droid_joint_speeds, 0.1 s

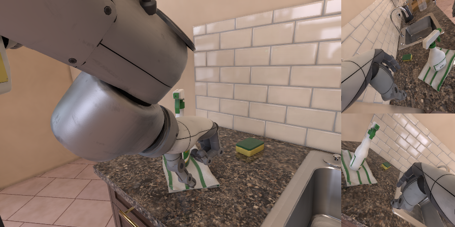R joints 78 62 -97 103 -144 10 -124, 629 -124 1079, 23 25 -94, 64 69 34, 23, tips 14 23 134, 16 78 136, 7 47 80, -11 44 71. L joints 19 83 -13 131 69 -64 32, 549 381 1233, 2 0 -100, -94 34 -2, 64, tips 12 -11 134, 25 -90 135, 7 -91 135, -11 -91 131. Torso joints 918. Camera 596 -445 1284, -3 96 -28, 100 1 -7

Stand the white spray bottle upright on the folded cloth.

done
